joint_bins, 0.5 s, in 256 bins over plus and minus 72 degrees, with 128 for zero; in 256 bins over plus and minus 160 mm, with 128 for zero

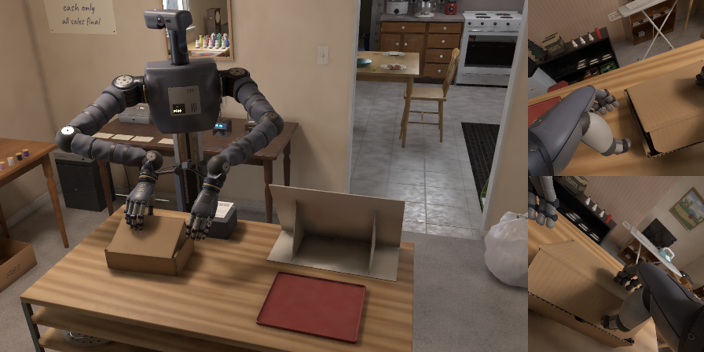R joints 69 40 -95 109 18 -87 102, 570 -185 114, 23 -10 -97, 89 -38 25, 68, tips 15 7 124, 21 88 125, 4 91 125, -13 86 122, -28 83 109. L joints 74 17 -88 66 68 -42 42, 663 -26 123, -10 -29 -95, -95 33 0, 62, tips 15 -8 124, 21 -86 125, 4 -86 125, -12 -86 122, -28 -88 109. Torso joints 820. Base. Camera 2014 -48 945, -89 17 -43, 20 98 -3

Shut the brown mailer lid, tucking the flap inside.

129 128 128 129 128 127 128 137 128 128 128 128 128 128 128 128 128 128 128 128 128 128 128 125 127 127 125 133 135 126 165 128 128 128 128 128 128 128 128 128 128 128 128 128 128 128 128 128 128 128
